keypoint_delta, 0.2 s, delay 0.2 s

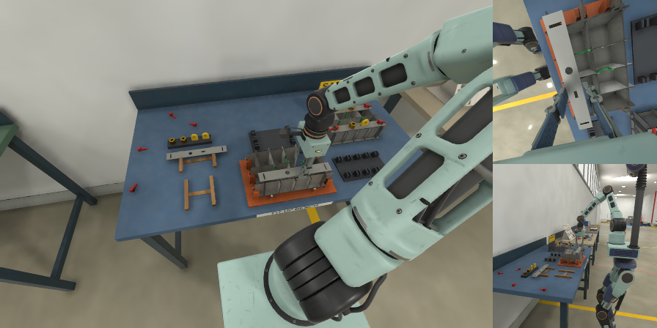R 189 595 416, 0 100 0, -18 0 98, 35. Base. Camera 730, 0 81 59, 100 0 0

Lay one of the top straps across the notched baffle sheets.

R499504499494500536507500466 B500500500
